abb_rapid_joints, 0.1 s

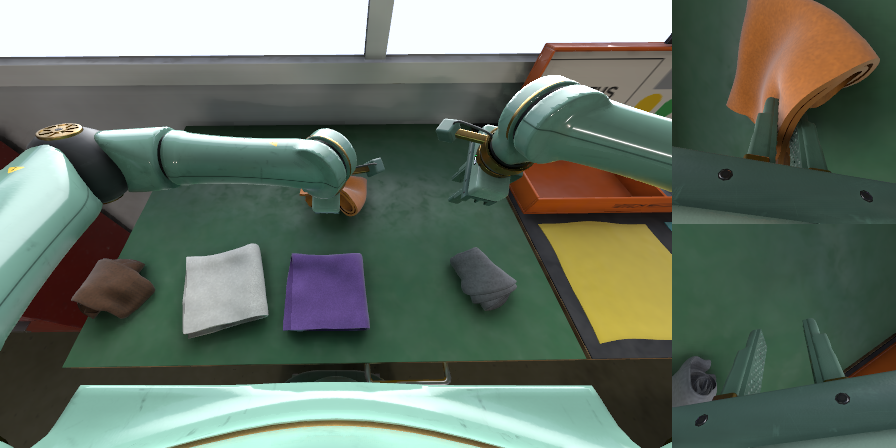R joints 87 58 -78 126 98 -104 24, 486 -238 917, 35 0 -94, 91 -25 34, 35. L joints 89 17 -93 106 79 -104 33, 521 15 864, 50 -1 -86, -86 2 -50, 12. Torso joints 258. Base. Head 0 57. Camera 170 0 1279, 54 0 -84, 0 -100 0
T_ROB_R: MoveAbsJ [86.8,57.8,-78.2,125.8,97.7,-104.4,24.4], vmax, fine, tool0;
T_ROB_R: g_MoveTo 34.8;
T_ROB_L: MoveAbsJ [88.5,17.0,-93.4,106.4,79.0,-104.4,33.5], vmax, fine, tool0;
T_ROB_L: g_MoveTo 11.9;
Set_torso [258.5];
Set_base [0.0,0.0,0.0];
Set_head [0.0,57.2];

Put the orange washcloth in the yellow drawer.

T_ROB_L: MoveAbsJ [90.7,17.4,-93.1,108.7,78.9,-106.7,35.9], vmax, fine, tool0;
T_ROB_L: g_MoveTo 6.4;
Set_base [0.0,0.1,0.0];
Set_head [0.2,57.1];
